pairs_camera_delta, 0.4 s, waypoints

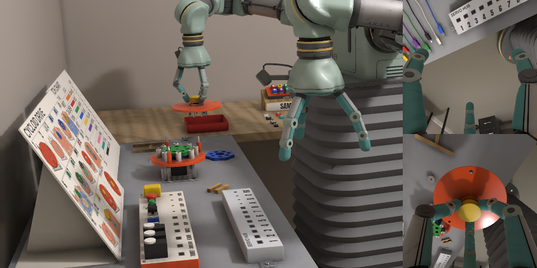R -15 -105 1839, 5 97 24, 100 -5 -1, 33, tips 0 -25 146, 21 12 146, -21 12 146. L 199 15 1112, 6 97 24, -21 -22 95, 142, tips 0 82 147, 71 -41 147, -71 -41 147. Base. Camera 494, -6 -97 -23

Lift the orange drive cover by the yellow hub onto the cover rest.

R: position x=+29 y=-6 z=+104 rotation rx=+0.2 ry=+0.0 rz=-0.2 grip=-15 thumb thumb_x=+0 thumb_y=+11 thumb_z=-4 index index_x=-15 index_y=-8 index_z=-7 middle middle_x=+14 middle_y=-9 middle_z=-7 | L: position x=+0 y=+0 z=+0 rotation rx=-0.1 ry=+0.0 rz=+0.0 | base forward=+0 left=+0 turn_left=+0.0
